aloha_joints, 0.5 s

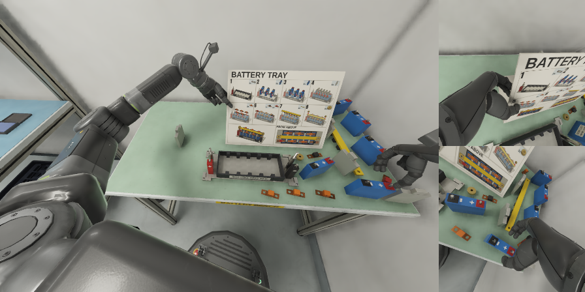R joints 56 67 -39 105 73 -90 21, 447 -369 121, -30 -4 -95, 94 14 -30, 52, tips 15 13 124, 23 80 125, 6 80 125, -10 40 66, -21 39 60. L joints 71 44 -55 84 83 -70 72, 589 162 154, -14 -77 -62, -85 -23 48, 24, tips 15 -28 124, 24 -67 125, 6 -67 125, -10 -40 66, -22 -39 60. Torso joints 264. Base. Head 20 48. Camera 98 25 526, 57 22 -79, 33 -94 -2
[1.245, 0.761, -0.960, 1.459, 1.447, -1.223, 1.264, 0.25, 0.015, -0.028, 0.124, 0.024, -0.067, 0.125, 0.006, -0.067, 0.125, -0.010, -0.040, 0.066, -0.022, -0.039, 0.060, 0.976, 1.166, -0.682, 1.838, 1.274, -1.574, 0.362, 0.54, 0.015, 0.013, 0.124, 0.023, 0.080, 0.125, 0.006, 0.080, 0.125, -0.010, 0.040, 0.066, -0.021, 0.039, 0.060, 0.264, 0.000, 0.000, 0.000, 0.341, 0.846]

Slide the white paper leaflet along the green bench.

[1.245, 0.761, -0.959, 1.459, 1.447, -1.223, 1.263, 0.08, 0.015, -0.035, 0.124, 0.024, -0.057, 0.125, 0.007, -0.057, 0.125, -0.010, -0.040, 0.065, -0.021, -0.039, 0.060, 0.976, 1.166, -0.682, 1.838, 1.274, -1.574, 0.362, 0.54, 0.015, 0.013, 0.124, 0.023, 0.080, 0.125, 0.006, 0.081, 0.125, -0.010, 0.040, 0.067, -0.021, 0.039, 0.060, 0.264, 0.000, 0.000, 0.000, 0.341, 0.846]
